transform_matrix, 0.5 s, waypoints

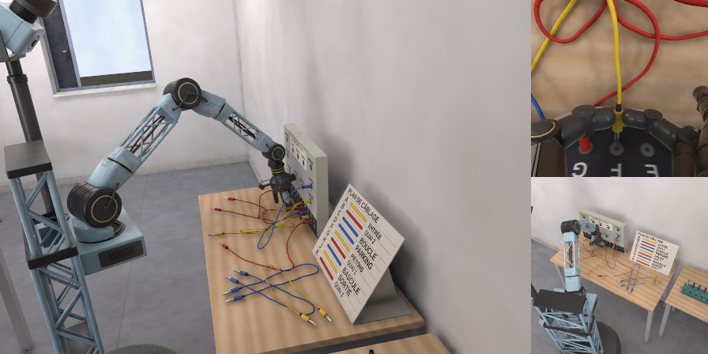R 855 58 33, 16 -6 -99, 34 94 0, 5, tips 0 -16 158, 30 101 173, 0 12 161, -30 101 173. Base. Camera -82 -1439 888, 45 81 -37, 86 -51 -7
matrix: -0.925 0.343 0.161 0.855 0.338 0.939 -0.058 0.058 -0.171 0.001 -0.985 0.033; gripper: 0.005; thumb: 0.000 -0.016 0.158; index: 0.030 0.101 0.173; middle: 0.000 0.012 0.161; ring: -0.030 0.101 0.173
base: 0.000 0.000 0.000

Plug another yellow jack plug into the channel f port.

matrix: -0.927 0.335 0.165 0.861 0.329 0.942 -0.064 0.057 -0.177 -0.005 -0.984 0.032; gripper: 0.000; thumb: 0.000 -0.002 0.150; index: 0.030 0.096 0.176; middle: 0.000 -0.010 0.147; ring: -0.030 0.096 0.176
